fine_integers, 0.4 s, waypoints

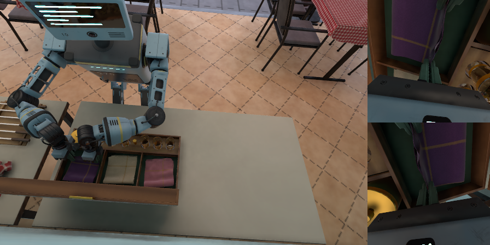R 577 -139 53, 19 7 -98, 98 0 19, 3. L 578 -22 51, 19 -7 -98, -98 0 -19, 4. Base. Camera 883 381 1022, -50 3 -86, -5 100 6
57686,-13899,5297,21456,21579,2848,302,57782,-2164,5123,-21429,21563,-2821,353,0,0,0

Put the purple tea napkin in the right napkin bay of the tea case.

57690,-13886,5183,21491,21602,2808,1702,57758,-2175,4990,-21442,21568,-2782,1155,7,-8,0
